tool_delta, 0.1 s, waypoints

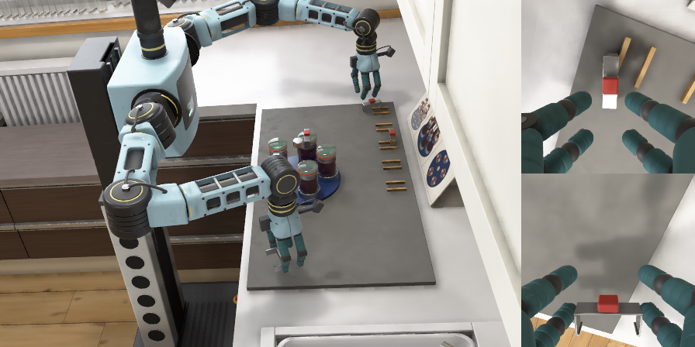R -35 993 1033, 0 100 0, 32 0 -95, 49, tips 19 -33 131, 19 32 131, -19 35 132, -19 -35 132. L 231 981 1713, 0 100 0, 28 0 -96, 26, tips 18 21 132, 19 -21 131, -19 -21 131, -19 21 131. Base. Camera 1064, -6 59 80, 100 9 0

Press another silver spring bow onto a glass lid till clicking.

R500500500500500501501t500500500i500500500m500489498r500511498 L500499500500500500501t500501499i500498499m500500500r500500500 B500500500
